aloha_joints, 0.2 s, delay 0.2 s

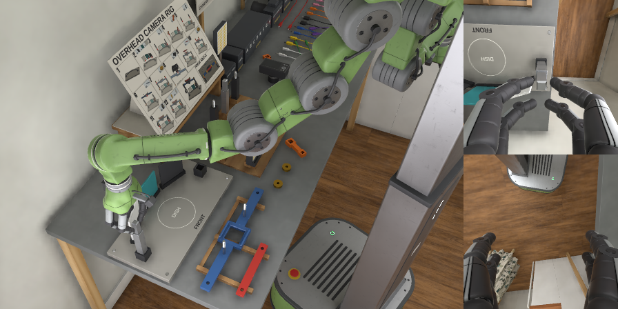R joints 89 -54 43 114 133 129 35, 84 -367 192, -1 0 -100, 98 17 -1, 126, tips 18 -74 147, 18 74 147, -18 74 147, -18 -74 147. L joints 56 22 19 54 141 118 12, 363 624 164, 0 0 -100, -31 95 0, 23, tips 18 20 146, 18 -18 146, -18 -13 145, -18 14 145. Torso joints 842. Base. Camera -277 937 1133, 46 -50 -73, -73 -69 0
[0.985, 0.391, 0.335, 0.943, 2.453, 2.052, 0.216, 0.18, 0.018, 0.020, 0.146, 0.018, -0.018, 0.146, -0.018, -0.013, 0.145, -0.018, 0.014, 0.145, 1.546, -0.943, 0.742, 1.997, 2.325, 2.257, 0.607, 1.00, 0.018, -0.074, 0.147, 0.018, 0.074, 0.147, -0.018, 0.074, 0.147, -0.018, -0.074, 0.147, 0.842, 0.000, 0.000, 0.000]

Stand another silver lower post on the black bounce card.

[0.935, 0.284, 0.470, 1.040, 2.335, 2.250, 0.149, 0.27, 0.018, 0.026, 0.146, 0.018, -0.025, 0.146, -0.018, -0.024, 0.146, -0.018, 0.024, 0.146, 1.546, -0.941, 0.743, 1.996, 2.325, 2.258, 0.608, 1.00, 0.018, -0.074, 0.147, 0.018, 0.074, 0.147, -0.018, 0.074, 0.147, -0.018, -0.074, 0.147, 0.842, 0.000, 0.000, 0.000]
